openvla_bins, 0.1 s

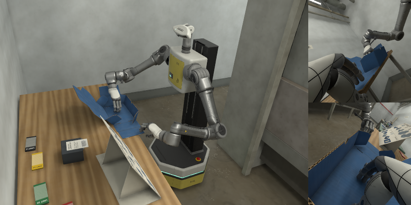R -276 40 1881, -9 88 47, 41 47 -78, 60, tips 12 13 134, 25 88 135, 6 88 135, -12 89 131. L -54 193 1652, -59 36 72, 52 85 -1, 30, tips 15 -27 134, 25 -73 135, 7 -74 135, -11 -75 132. Base. Camera 1009, 5 -86 -50

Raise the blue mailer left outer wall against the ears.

128 128 128 128 128 128 155 128 128 128 128 128 128 128 128 128 128 128 128 125 127 130 128 128 128 74 128 128 128 128 128 128 128 128 128 128 128 128 128 128 128
